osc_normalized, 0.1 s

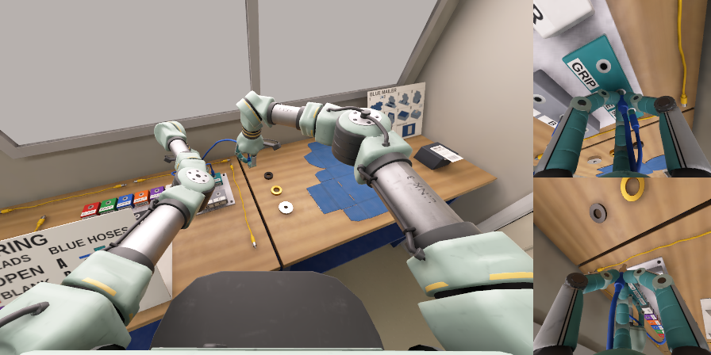R 631 69 171, 21 13 -97, -77 64 -8, 7, tips 0 -13 144, 9 5 143, -9 7 143. L 659 292 61, 13 -14 -98, 90 44 5, 7, tips 0 11 144, 10 -6 144, -9 -7 144. Base. Head 0 46. Camera 107 0 624, 69 0 -72, 0 -100 0

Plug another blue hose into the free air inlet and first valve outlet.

[0.000, 0.000, 0.000, 0.000, 0.000, 0.000, 0.70, 0.000, 0.000, 0.000, 0.000, 0.000, 0.000, 0.000, 0.000, 0.000, 0.004, 0.001, 0.006, 0.000, 0.000, 0.000, 0.63, 0.000, 0.000, 0.000, 0.000, 0.000, 0.000, 0.000, 0.000, 0.000, 0.000, 0.000, 0.000, 0.000, 0.000]
